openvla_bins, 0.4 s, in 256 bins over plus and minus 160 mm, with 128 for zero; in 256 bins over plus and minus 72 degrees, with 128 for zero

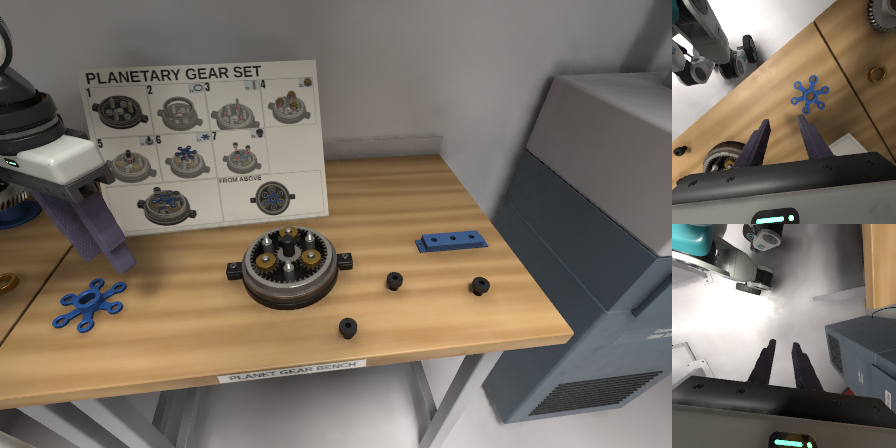R 376 225 206, 0 76 65, 28 -62 73, 30. L -306 41 429, 0 76 65, -93 -24 29, 52. Base. Head 22 40. Camera 1273, 0 -76 -65

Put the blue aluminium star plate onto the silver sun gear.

128 128 128 128 128 128 60 77 155 154 128 128 128 103 128 128 128 128 128
